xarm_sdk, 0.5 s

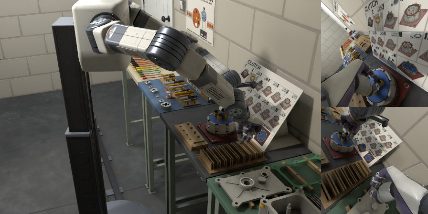R 567 -296 1022, 0 0 -100, 71 70 0, 10, tips 15 34 124, 23 59 125, 6 59 126, -10 40 66, -21 39 59. L 553 6 977, 1 1 -100, -2 -100 -1, 2, tips 15 -34 124, 16 -59 125, 7 -44 74, -10 -40 66, -21 -39 59. Base. Camera 291 -1412 1746, -2 89 -46, 100 1 -2
right.set_servo_cartesian([566.6, -296.3, 1021.7, -180.0, 0.0, 134.4])
right.set_gripper_position(89)
right.move_thumb(15.3, 34.2, 124.4)
right.move_index(23.2, 59.2, 125.0)
right.move_middle(6.0, 59.3, 125.6)
right.move_ring(-10.1, 40.0, 66.0)
right.move_little(-21.4, 39.2, 59.3)
left.set_servo_cartesian([552.7, 5.9, 977.3, -179.6, -0.5, -1.0])
left.set_gripper_position(18)
left.move_thumb(15.4, -34.5, 124.3)
left.move_index(15.6, -59.3, 125.4)
left.move_middle(6.6, -43.7, 73.9)
left.move_ring(-9.5, -40.1, 65.6)
left.move_little(-21.1, -39.2, 59.4)
base.move(0.0, 0.0, 0.0)

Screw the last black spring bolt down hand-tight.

right.set_servo_cartesian([566.4, -296.6, 1021.6, -180.0, 0.0, 134.4])
right.move_thumb(16.1, 34.7, 124.4)
right.move_ring(-10.1, 40.0, 65.5)
right.move_little(-20.7, 39.3, 58.8)
left.set_servo_cartesian([553.5, 6.0, 977.1, -179.8, 0.4, -63.6])
left.set_gripper_position(0)
left.move_thumb(17.3, -53.2, 117.0)
left.move_index(19.7, -39.2, 117.4)
left.move_middle(6.6, -43.8, 68.8)
left.move_ring(-9.5, -40.1, 60.6)
left.move_little(-20.4, -39.8, 54.9)
base.move(0.0, -0.1, 0.0)
